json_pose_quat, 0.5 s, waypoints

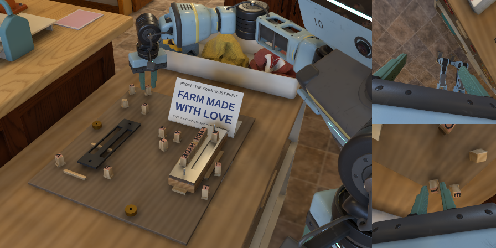R 473 -649 51, 2 -14 -99, 99 16 0, 25. L 414 307 329, 0 0 -100, 0 -100 0, 110. Base. Camera 630 496 737, -20 -78 -59, -97 23 2
{"right": {"position": [0.473, -0.649, 0.051], "rotation": [0.052, 0.645, 0.761, -0.047], "gripper": 0.025}, "left": {"position": [0.414, 0.307, 0.329], "rotation": [0.000, 1.000, 0.000, 0.000], "gripper": 0.110}, "base": [0.000, 0.000, 0.000]}

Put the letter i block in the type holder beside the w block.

{"right": {"position": [0.473, -0.649, 0.036], "rotation": [0.053, 0.645, 0.761, -0.047], "gripper": 0.008}}
